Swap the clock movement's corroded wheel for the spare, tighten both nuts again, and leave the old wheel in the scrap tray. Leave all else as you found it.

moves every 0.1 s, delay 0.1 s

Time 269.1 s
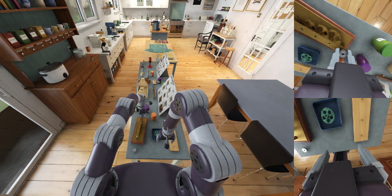C545 R533687325500600500600500500094e537562307 L489695388500600500486500599024e474598332

L499500499500533500500
L499500499500533500500
L499500499500533500500
L499500499500533500500
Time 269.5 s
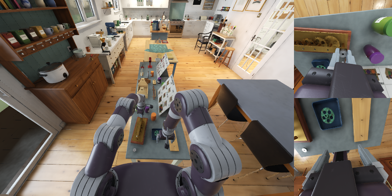C545 R533687325500600500600500500094e537562307 L488695388500600500534500594024e473598332

L499500499500533500500
L499500499500533500500
L499500499500533500500
L499500499500533500500
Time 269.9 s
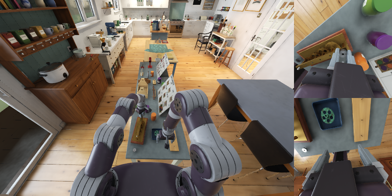C545 R533687325500600500600500500094e537563307 L488695387500600500574500567024e473598332

L499500499500533500500
L499500499500533500500
L499500499500533500500
L499500499500533500500
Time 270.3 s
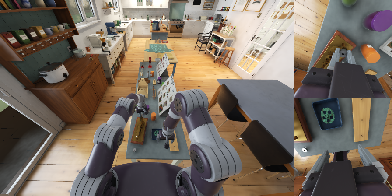C545 R533687325500600500600500500094e537563307 L488695387500600499597500525024e473598332

L499500499500533500500
L499500499500533500500
L499500499500533500500
L499500499500533500500
